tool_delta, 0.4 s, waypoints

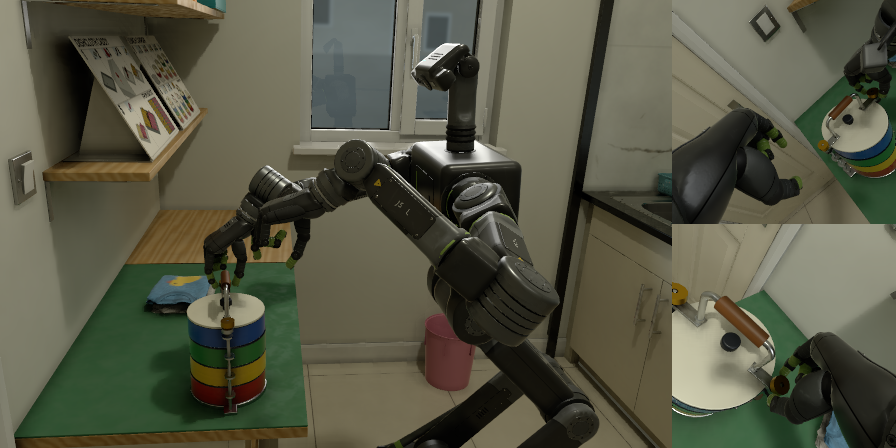R -220 499 1119, 0 100 0, -93 0 -36, 16, tips 16 25 125, 15 67 126, 7 45 70, -10 42 62, -22 41 56. L -95 360 915, -21 98 2, 97 21 -9, 26, tips 15 -18 124, 15 -75 125, 6 -44 74, -10 -40 66, -21 -39 60. Base. Camera 700, 1 31 95, 100 -3 0

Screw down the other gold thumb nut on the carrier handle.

R500500500500499500489t482508499i517493499m500500500l500500499 L500500499500500500499t500500500i500499500m500500499l500500500 B500500500
